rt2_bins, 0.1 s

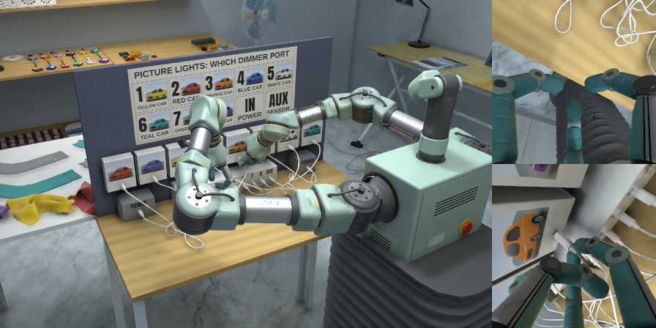R 663 145 126, 62 15 -77, -78 19 -60, 15, tips 0 28 101, 8 4 146, -8 4 146. L 409 402 232, 15 -8 -99, 86 -49 17, 28, tips 0 22 133, 19 -11 132, -19 -11 132. Base. Camera -649 927 924, 76 -46 -47, -51 -86 0

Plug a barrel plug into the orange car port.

0 129 128 128 128 128 128 254 128 128 128 128 128 128 128 128 128 128 128 128 128 128 128 204 128 128 128 128 128 128 128 128 128 128 128 128
